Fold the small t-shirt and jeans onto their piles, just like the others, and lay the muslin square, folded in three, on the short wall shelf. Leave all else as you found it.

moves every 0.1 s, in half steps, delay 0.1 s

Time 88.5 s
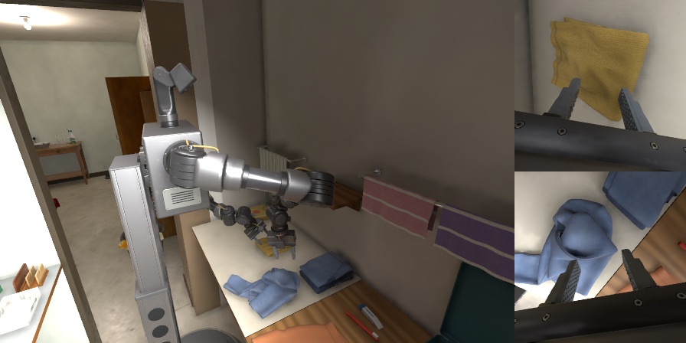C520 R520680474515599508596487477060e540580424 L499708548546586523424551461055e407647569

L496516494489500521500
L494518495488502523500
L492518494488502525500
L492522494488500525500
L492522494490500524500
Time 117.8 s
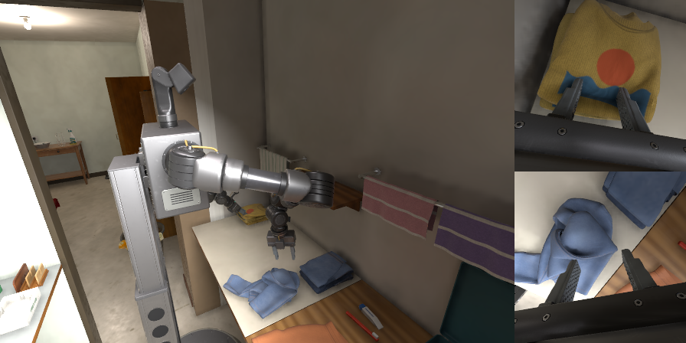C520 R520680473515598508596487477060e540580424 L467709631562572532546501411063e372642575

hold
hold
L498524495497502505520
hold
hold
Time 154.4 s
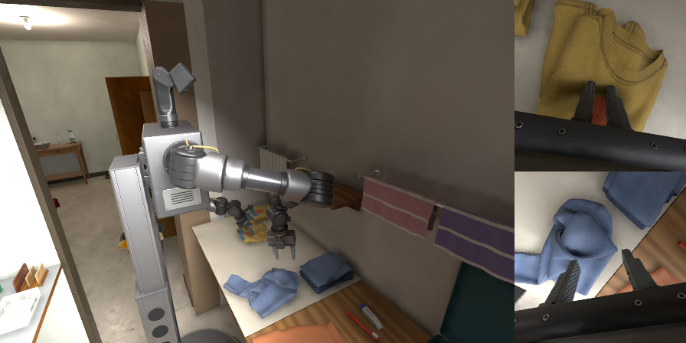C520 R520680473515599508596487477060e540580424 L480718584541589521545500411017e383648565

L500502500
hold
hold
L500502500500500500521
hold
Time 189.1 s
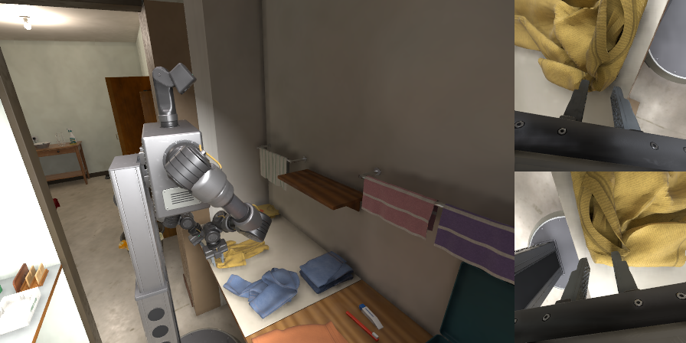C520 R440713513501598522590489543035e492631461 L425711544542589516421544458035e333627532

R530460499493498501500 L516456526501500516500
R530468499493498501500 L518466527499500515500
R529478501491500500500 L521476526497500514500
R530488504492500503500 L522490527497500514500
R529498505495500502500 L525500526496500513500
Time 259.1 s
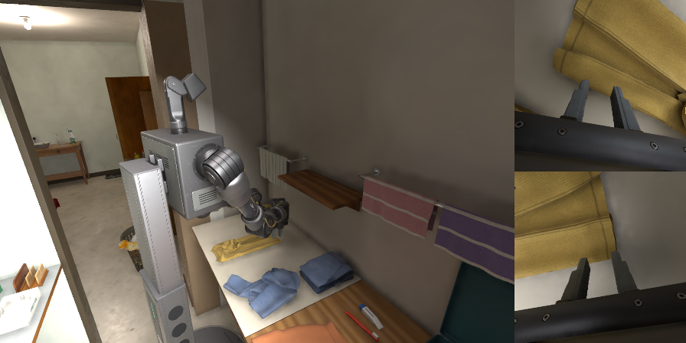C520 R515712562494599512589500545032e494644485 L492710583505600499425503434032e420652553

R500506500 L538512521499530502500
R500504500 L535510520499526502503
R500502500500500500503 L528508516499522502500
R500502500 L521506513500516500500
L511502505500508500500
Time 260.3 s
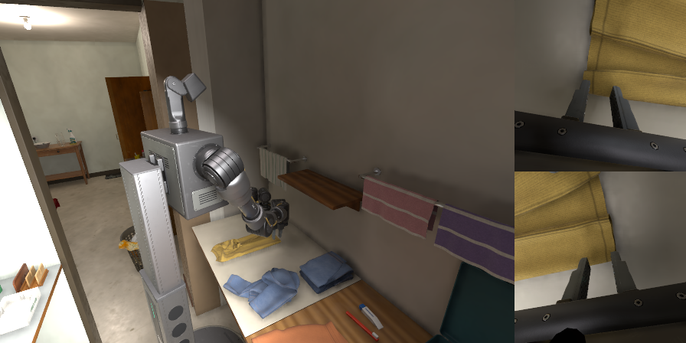C520 R516713562494599512589500545031e495644486 L501713588501600497411500455030e430645561

R499512502 L499512502
R499520502 L499520502
R499522502 L501524503
R499524502 L499526502
R501524503 L498524504
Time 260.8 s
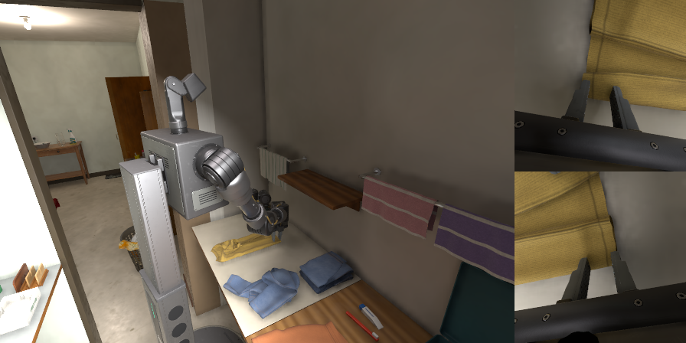C520 R515718563494599512589500545031e496643487 L501718589501600497411500455030e431644563

R499520502 L499520502
R497514501 L500514500
hold
hold
R500502500
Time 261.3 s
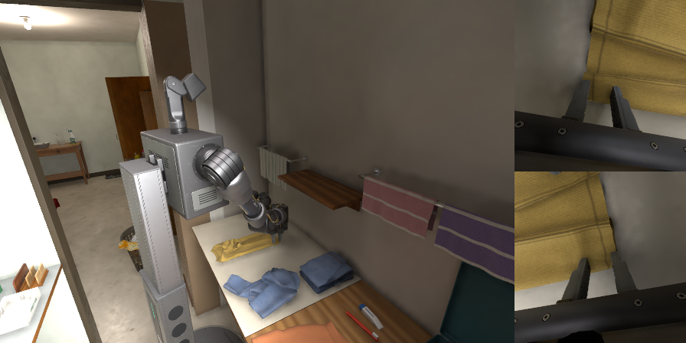C520 R515721563494599512589500545030e497642488 L501721589502600497411500455030e432644563

R500502500500500500497 L500504500500500500497
hold
L498504499
hold
R500502500500500500497 L496504498499500502497
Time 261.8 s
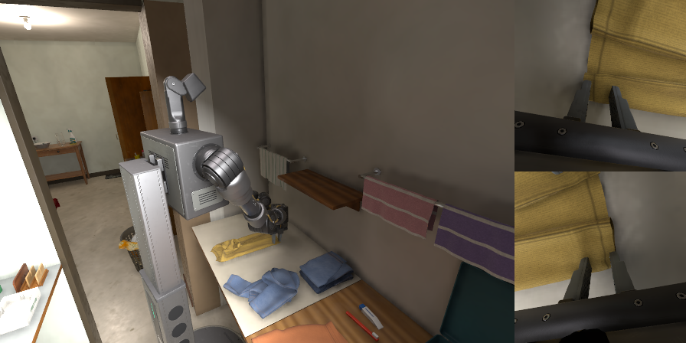C520 R515721563494599512589500545028e497642488 L502721589502600497411501455027e432644563

R498502499 L496502498
R496502498500500500494 L495502497500500500495
L494502499
R495502497500500500495 L492502498500500500495
R495502497 L493502496
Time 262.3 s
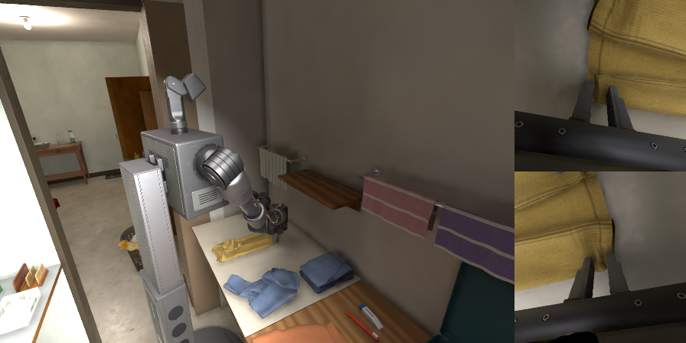C520 R515721563494599513589500545014e497643487 L501721589502600498411501455015e430645563

R496502496500500500495 L493504496499500502494
R496502496 L493504496
R496502496499500502497 L491504496499500502497
R493502496 L491504496
R493502496 L493504496
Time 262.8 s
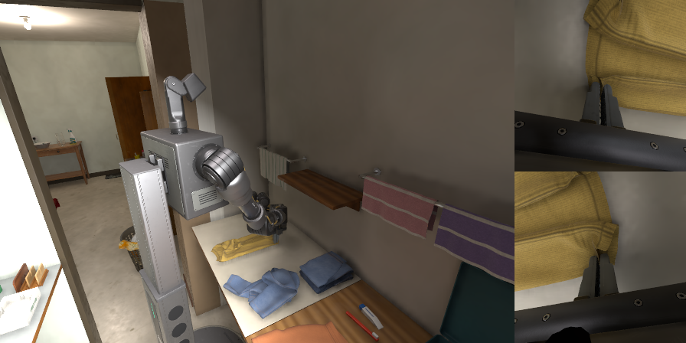C520 R514721562494599512589500545003e496644486 L499721588502600497411500455004e429646562

R493502496 L493504496
L493504496
R496502498
R496502498 L495504497
hold
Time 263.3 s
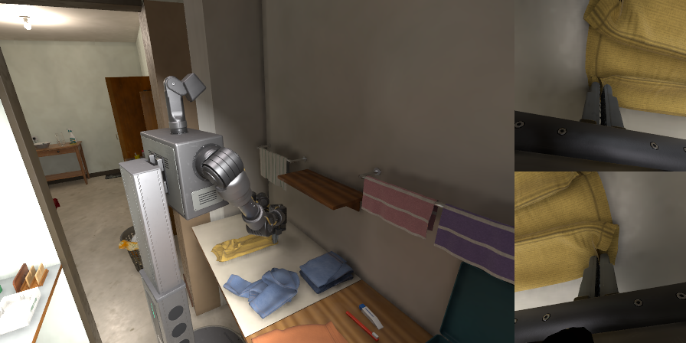C520 R512721561494599512589500545003e495644486 L499721588502600497411500455004e428646562

hold
hold
R499496497e504496497 L498498499
R498484499e504482497 L498486499e498486495
R500470500e503468499 L498470499e498470495
R500462500e502460501 L498462499e499462497
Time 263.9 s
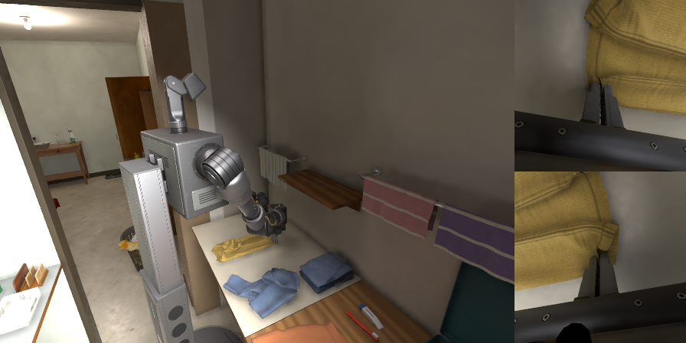C520 R512719561494599512589500545003e495642485 L498719588501600497411500455004e428644561

R501470498e500466500 L498470499e500466500
R500484500e500482500
hold
hold
hold
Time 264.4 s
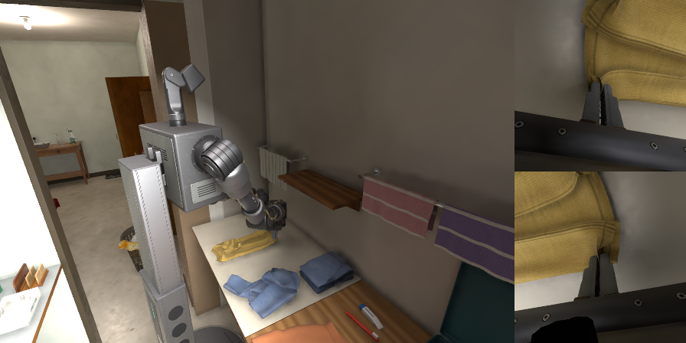C520 R512714561493599512589500545003e495637485 L498714587501600497411500455004e428640561

L500498500
hold
Re511496501
Re528488503
Re541480507
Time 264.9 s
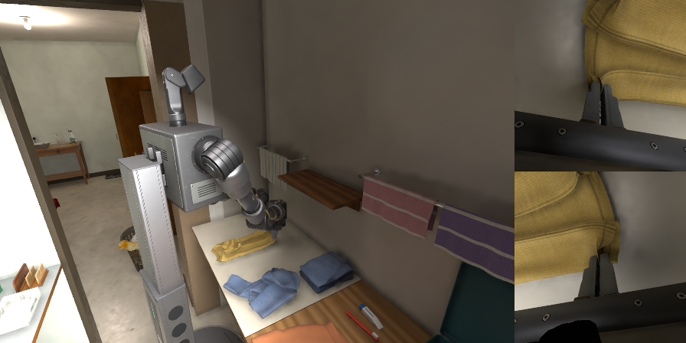C520 R512714561494599512589500545003e497636486 L498714587501600497411500455004e428640561

R501500498500500500500e544474511
Re542472514
Re540468518
R500500500e537468521
Re534466521
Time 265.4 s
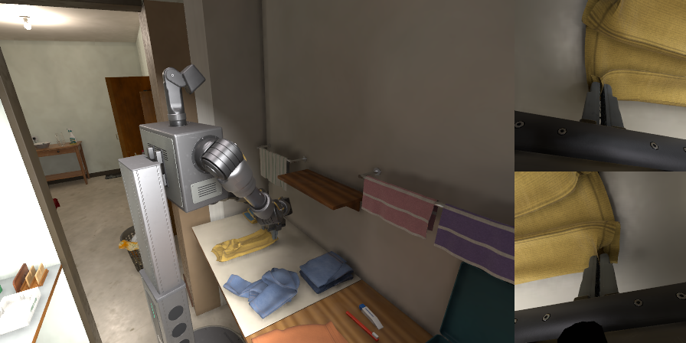C520 R512714561494599513589500545003e507630489 L498714587501600497411500455004e428639561

Re532468521
Re528466521
Re525468521
Re521466521
Re519468521
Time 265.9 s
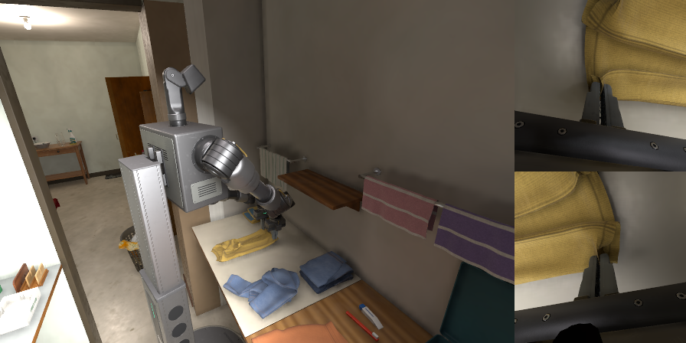C520 R512714561494599513589500545003e514622494 L498714587501600497411500455004e428640561

Re516468521
Re516470521
Re514468521
Re513468520
Re510468521
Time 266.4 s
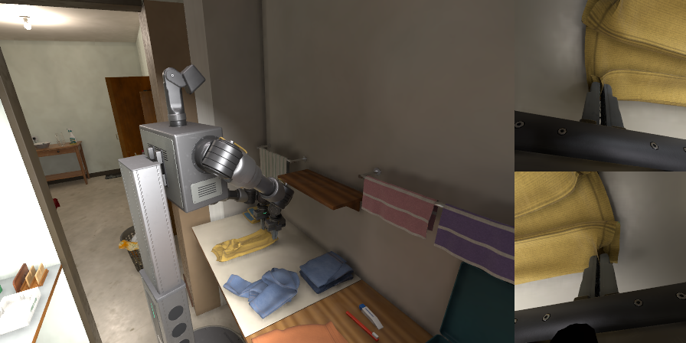C520 R512714561494599512589500545003e518614499 L498714587501600497411500455004e428640561

Re508470520
Re508470520
Re508468520
Re505468521
R498498499e504468520 L498498499
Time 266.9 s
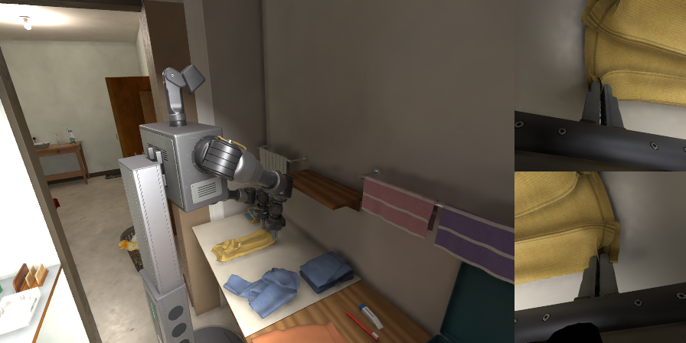C520 R512714561494599512589500545003e519607504 L498714587501600497411500455004e428640561

R491488496501500498500e513472509 L492490498501500498500
R485478490502500496500e526474497 L483480494504500496500
R474466485503500495500 L474468489507500495500
R462460481504500493500 L468458484507500495500
R458454481504500493500 L466454483505500494500
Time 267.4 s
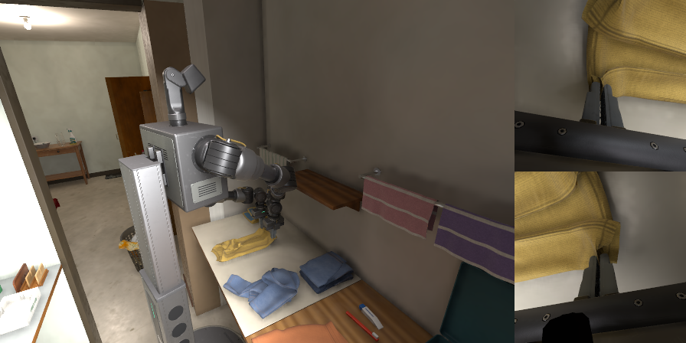C520 R509709559496599514589497545003e525600504 L495710586504600500411504455004e420644557

R458454481504500493500 L464454482504498496500
R462456481503500495500 L463456484504498496500
R464458482502500496500 L465456485504500497500
R469460482502502496500 L465458485502500496500
R469460482 L466458483
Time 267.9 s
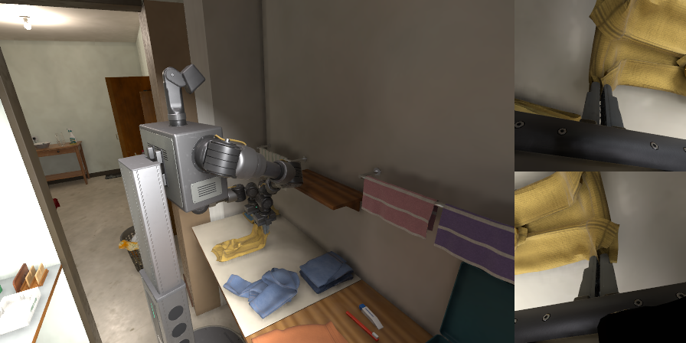C520 R499699555502599517589491544003e530595502 L486698582508600504411509455004e410649549

R464462482501500498500 L464462482501500498500
R462464483e498482513 L464464482
R460468482e494482517 L459470479
R454472479498500499500 L453472474500500500500
R450476475 L449474472
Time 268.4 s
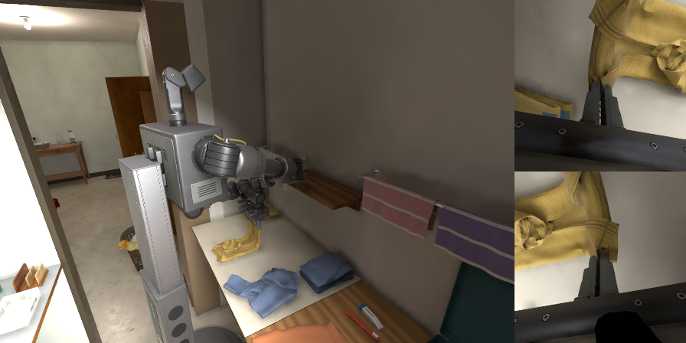C520 R490690550503598517589489544003e530592505 L477690578510599505411511455004e403651540

R448476474 L449476472
R452480476 L453482477
R462484481 L461488480
R477492488 L477492488
hold
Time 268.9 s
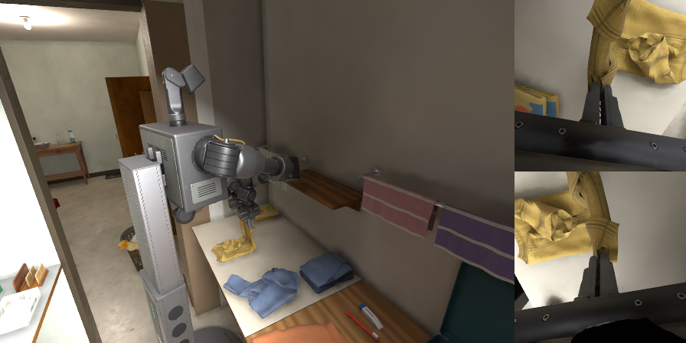C520 R479685545503598517589489544003e527592508 L466685572510599505411511455004e396652533

L500500500
hold
hold
hold
R489506495 L487506494
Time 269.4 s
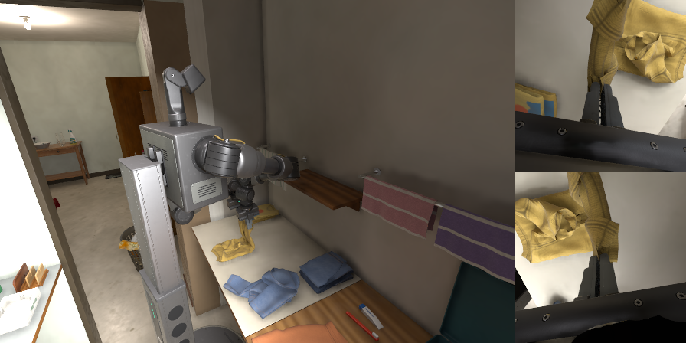C520 R479685544503599517589490544003e527592508 L465685571510599505411511455004e396652533

R479512489499500502500 L477514488499500502500
R464520482 L464520482
R455524478498500504500 L459522479498500504500
R447528476 L452526476498500504500
R447530476498500504500e470530505 L449530472498500504500
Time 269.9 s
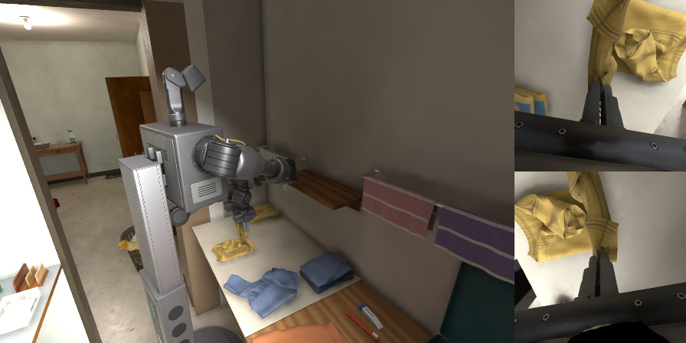C520 R472689541501599516589492544003e522598508 L458689568508600504411509455004e388652529

R451532478498498504500e471528504 L449532472498500504500
R455534478498498504500e476530499 L453530474498500504500
R459534479498500504500e478532496 L460532478497500505500
R463534479498500504500e479532494 L463536479
R463536479498500504500e479532494 L463540479498500504500
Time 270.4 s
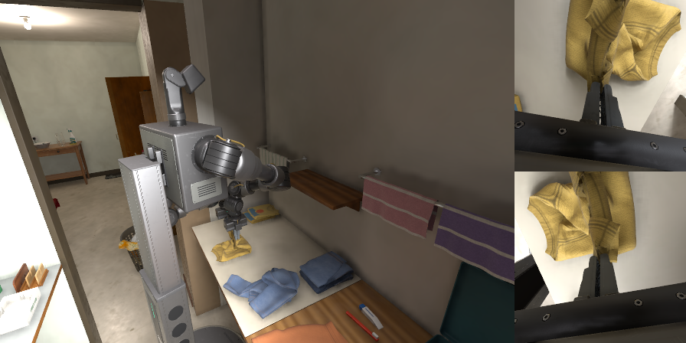C520 R460697535499599514589495545003e515605508 L447696562504600502411505455004e376651525

R463540479498500504500 L462542479498500504500
R463542479498500504500 L462542481
R465540480500500504500e479544476 L463542484498500504500
R469538482e481548471 L467540486
R474536485499500502500e482542473 L471536486498500504500
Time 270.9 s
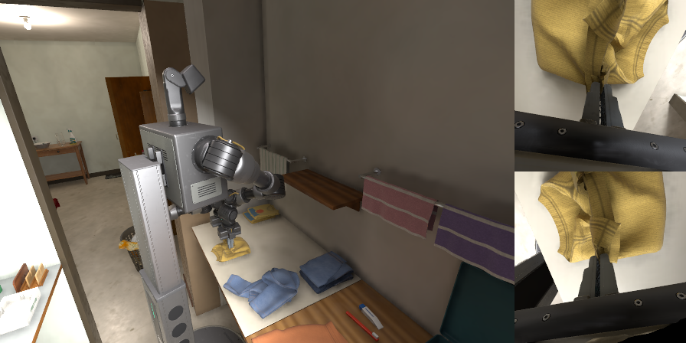C520 R452707531496599513589498545003e510615504 L438707557502600501411502455004e366650526

R479528487499498502500 L477530488
R482520491499498502500 L484520492
L491512496
L496504498
hold
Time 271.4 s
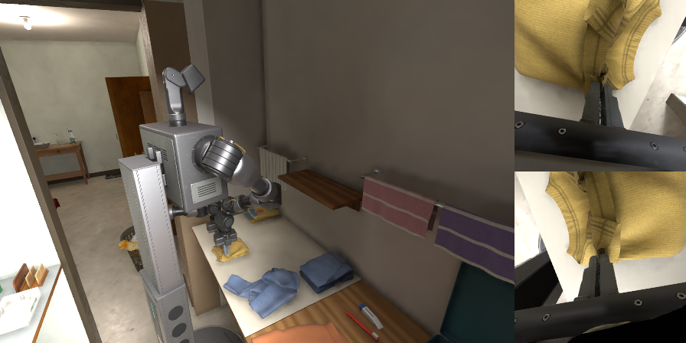C520 R447712528494599512589499546003e507619502 L434712555501600500411501455004e362649528

R501500498
hold
R504494502 L505494503
R512486508501502498500 L513484506
R522474513502502496500 L523470512
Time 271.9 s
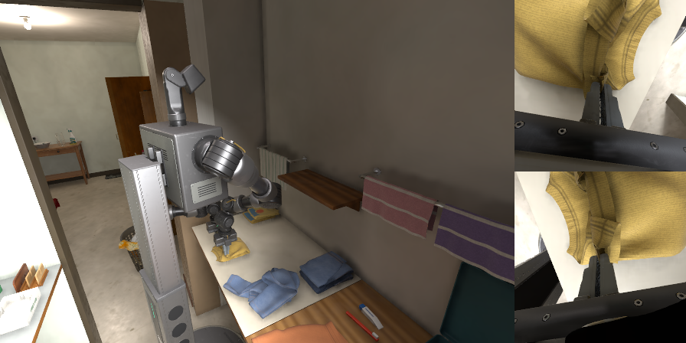C520 R448711529495599513589499545003e508619502 L435711556501600500411501455004e363650527

R531464518502502496500 L530462515
R539454520503500495500 L539454520501500498500
R541450521503500495500 L543450521
R543448521504500493500 L544450524501500498500
R545450522504502493500e525456517 L546452525501500498500
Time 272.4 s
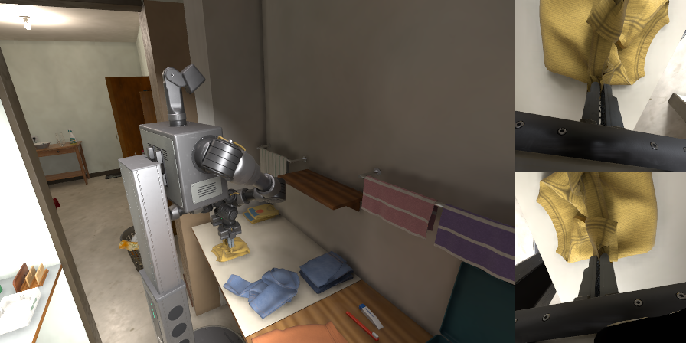C520 R456701533498599515589495545003e514611505 L443701560502600501411502455004e375651525

R547454521504502493500e525456517 L548454524501500498500
R551456523504502493500 L552454526501500498500
R555458525502500492500 L557454529502500496500
R557458529504500493500 L561456530
R559464529504502493500 L562464529
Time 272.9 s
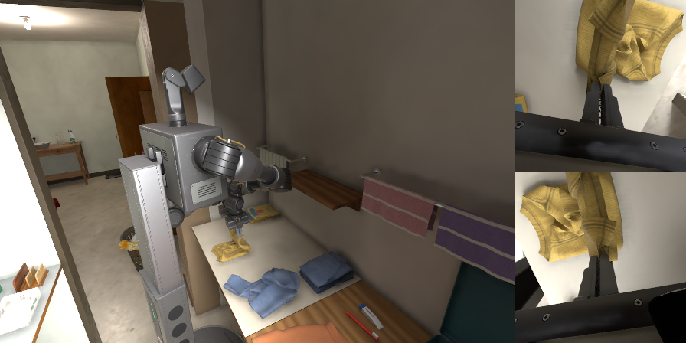C520 R468690539505598518589488544003e521601507 L455690566504600501411504455004e390652528

R558474527504502493500 L560474528501500498500
R556488526502502492500 L556486526
R554500527504500493500 L554502527502500496500
R552516526503500495500 L549516527
R550528525503500495500e513500487 L547528526
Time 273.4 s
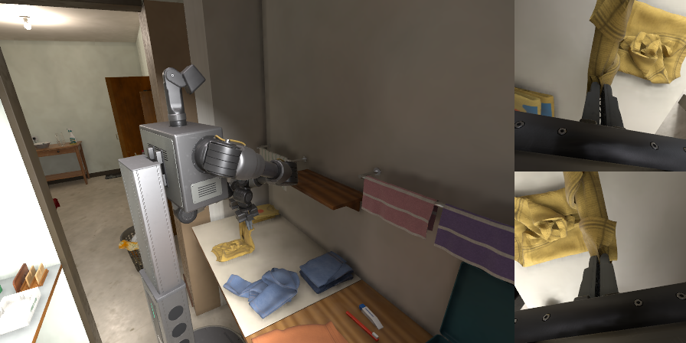C520 R482686546510597520589482542003e526597505 L469686573505600502411506455004e402651537

R548538524503502495500e508506488 L547536523501500498500
R547542523e505510489 L545542522
R545546522 L543546521
R543546521501500498500 L541548521501500498500
R541544521 L540546518
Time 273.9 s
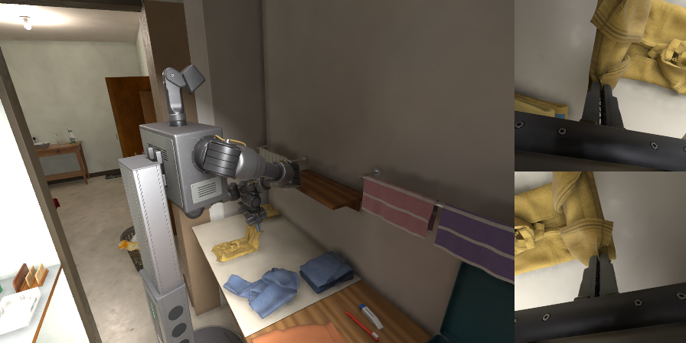C520 R494696551513597521589479541003e527599503 L480696579506600503411506455004e408650546

R537542521 L538544519
R535544520 L538542519501500498500
R534546521 L538544521
R537546521503500499500 L539546520
R537546521 L539546520
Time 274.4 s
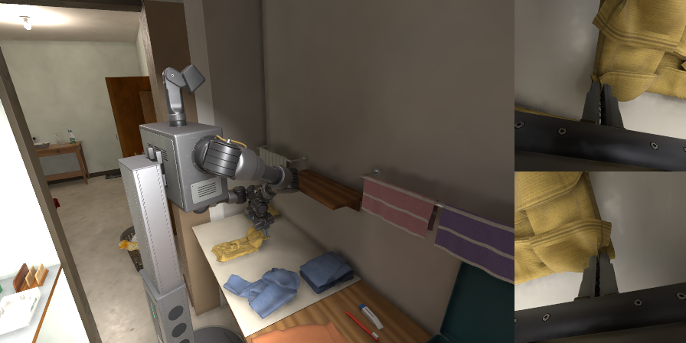C520 R503707557514597521588478541003e525604502 L490707584506600503411507455004e416646555

R537546516 L535544515
R532540516 L529540514
R526534511 L523534512
R520526510 L518526509
R513518506 L513518506
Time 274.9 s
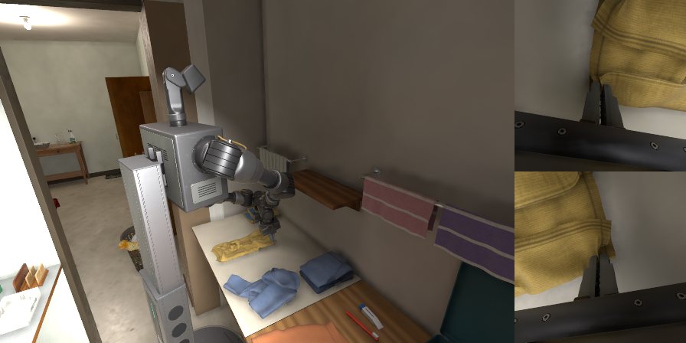C520 R511718561514597522588478541003e520610502 L497718588506600503411507455004e424641561

hold
hold
hold
hold
hold
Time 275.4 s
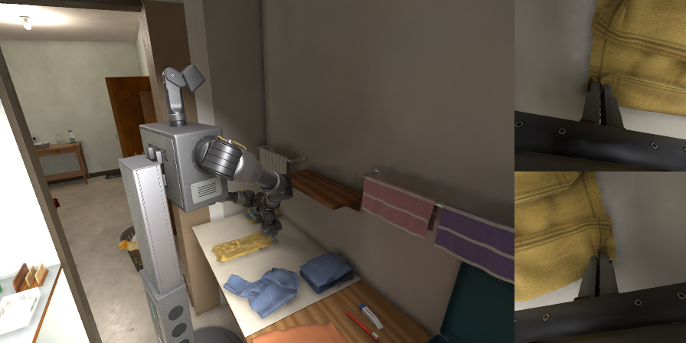C520 R512719561514596522588477541003e519610502 L499719588507600503411507455004e425641562

L502500501500500500505
L504498502500500500516
L505496503
L507496504500500500521
hold
L504496502
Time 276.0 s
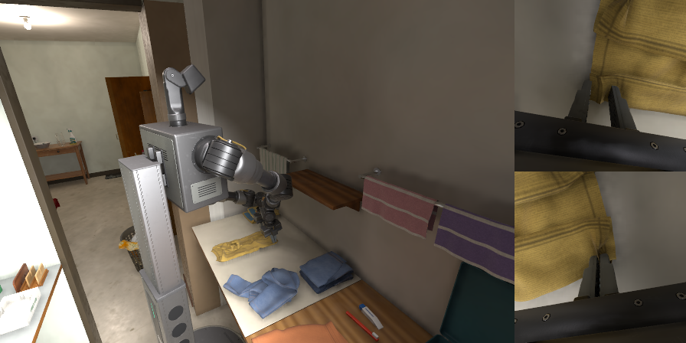C520 R512719561514596522588477541003e519610502 L500719589507600503411507455026e427640563

L498490499500502500500
R500500500 L496482498500506500500
L490474497502510501500
L487468498502514501500
L486466497502518501500
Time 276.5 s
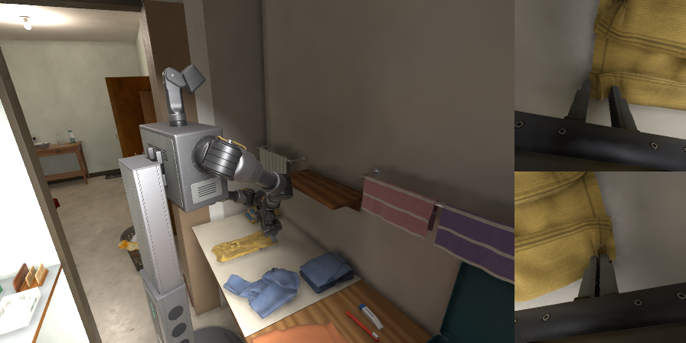C520 R512719561514596522588478541003e519610502 L499715589507600504409508459026e424641562

L484468496500520500503
L477474493500522500500
L470480489500524500496
L456484485503528499500
L446484482504530497491
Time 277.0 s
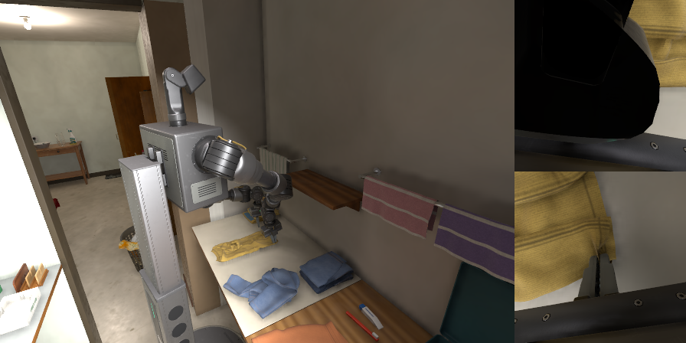C520 R512719561514596522588478541003e519610502 L492708586508600503403508479027e417645558

L436486479502534496500
L430486479502536496497
L428490475502538496500
L430492474503538495500
L436494472503538495500
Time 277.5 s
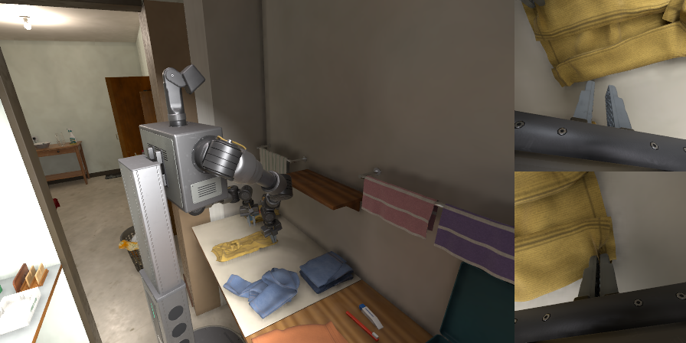C520 R512719561514596522588478541003e519610502 L477705582512599503401512507017e403651546

L442494473503536495496
L446498473504534497500
L452500471506534496497
L454502471507536495500
L454502471507536495500
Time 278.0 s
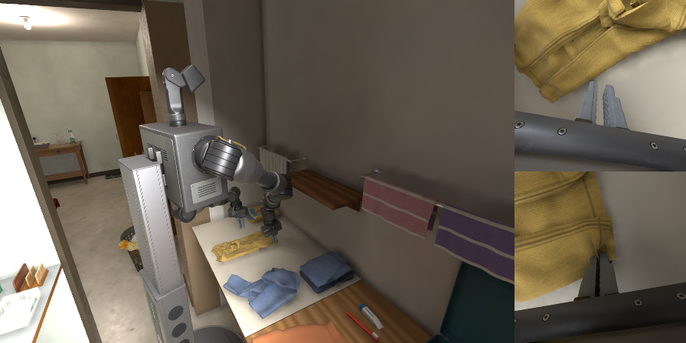C520 R512719561514596522588478541003e519610502 L464704575517599502408515536010e394653534

L455502469507534495500
L457502470507534495500
L461502471507532495500
L468502475507528495503
L474502480506522496500e446498500
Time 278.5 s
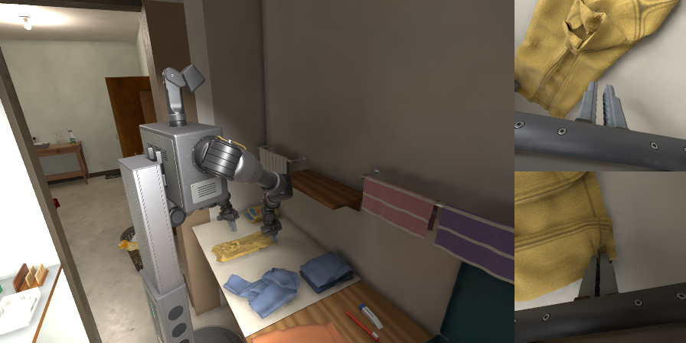C520 R512719561514596522588477541003e519610502 L453704568522597503423516562010e382652529

L482502487504516496500e459496502
L491502491502508496495e479496498
L496500496e492498503
Le501498498
L500500500500500500504
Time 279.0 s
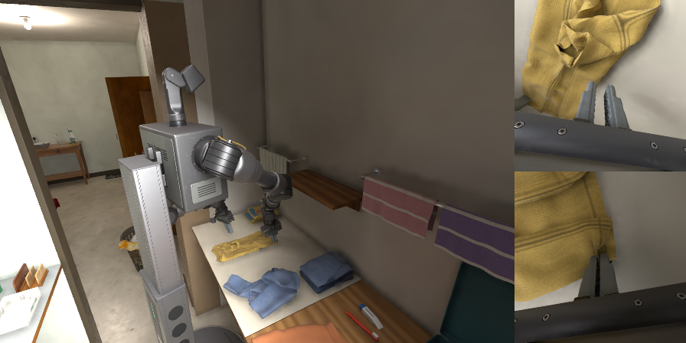C520 R512719561514596522588477541003e519610502 L450704565525597503430516570007e376652529

hold
R500500500
hold
hold
L502512501
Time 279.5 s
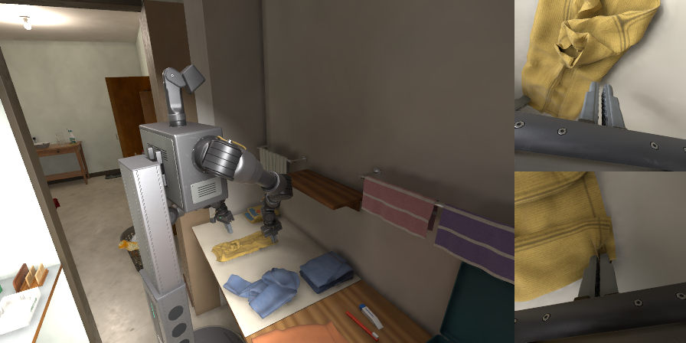C520 R512719561514596522588477541003e519610502 L450704565525597503430516570006e376652529

L501524498
L499538497
L499544493
L497544492
L499540493
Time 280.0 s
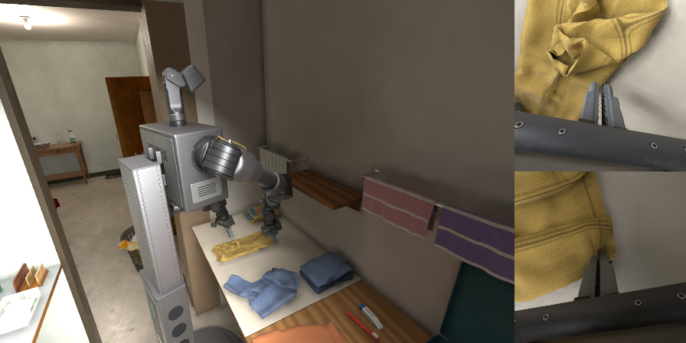C520 R512719561514596522588477541003e519610502 L450713564525597503430515569006e365651547

L500532496
L501524498e496496513
L500518500
L501516498
L500514500
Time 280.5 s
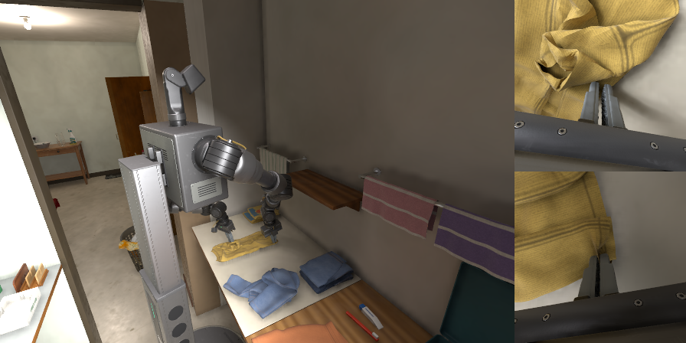C520 R512719561514596522588477541003e519610502 L450719563525597503430516570006e364650551

L502510496
hold
L504502496500500500508
L505500494
L507500490500500500519
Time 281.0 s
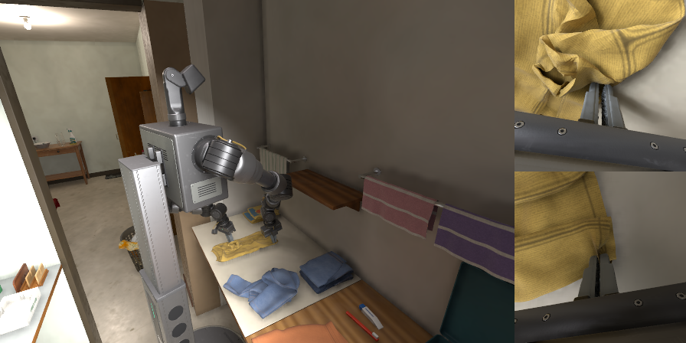C520 R512719561514596522588477541003e519610502 L451720563525597503430516570012e364650552

L507498490
L509498491500500500513
L512498490
L512498490500500500515
L511498487
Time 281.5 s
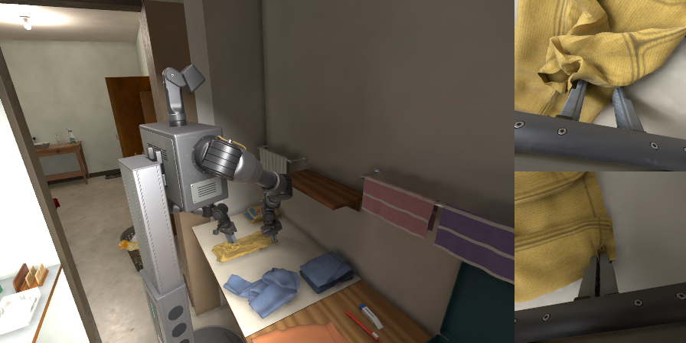C520 R512719561514596522588477541003e519610502 L453720560525597503430516570052e366650552

L511498487500500500515
L513496487
L514496489500500500514
L513496488
L513498488500500500512
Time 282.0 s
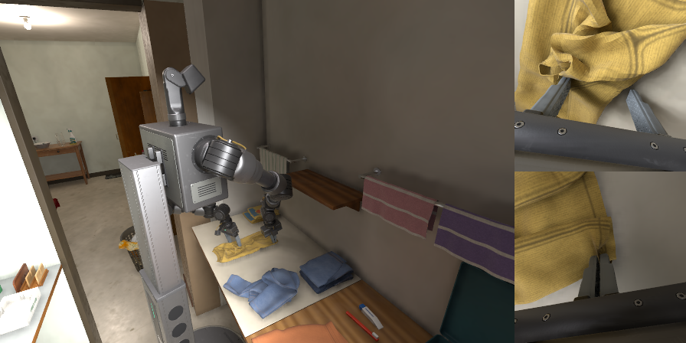C520 R512719561514596522588477541003e519610502 L456719557525597503430516570080e368651552

L511498487
L510498489500500500509
L507498490
L509498491500500500505
hold
